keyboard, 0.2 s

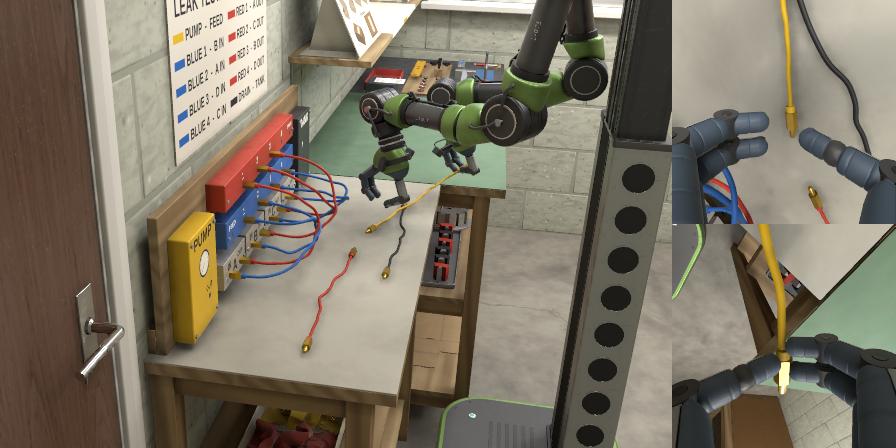R 350 692 1971, 12 89 44, -58 -29 76, 4, tips 0 -11 126, 12 10 131, -12 10 131. L 120 684 1708, -19 96 18, 71 26 -65, 24, tips 0 21 130, 12 -20 131, -12 -20 131. Base. Camera 1614, 1 40 92, 100 -2 0

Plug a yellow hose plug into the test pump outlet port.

R> d9 r1 s1 i1 e3 l1 x4
